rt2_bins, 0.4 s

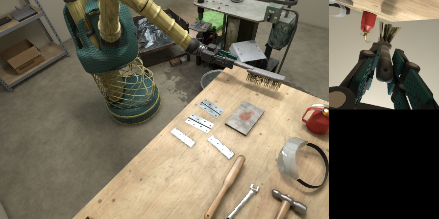R 746 -674 998, 77 -64 -7, 64 77 1, 22. Camera 469 -1481 1673, -7 63 -77, 99 -4 -13

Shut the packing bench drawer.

0 141 119 116 132 132 126 254
